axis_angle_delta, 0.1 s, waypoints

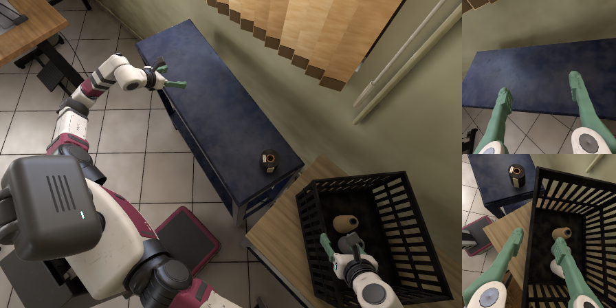R 459 -452 1199, 42 40 -82, 68 -73 0, 54. L 534 355 1119, 77 1 -64, 2 -100 0, 100. Camera 240 -268 1915, 26 27 -93, 70 -71 -1

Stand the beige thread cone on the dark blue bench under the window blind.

right position: 4.0 -1.4 2.2; rotation: -0.18 0.25 -0.95 12.7; gripper: 7.5
left position: 0.0 0.0 -0.1; rotation: -0.36 0.90 -0.27 0.1
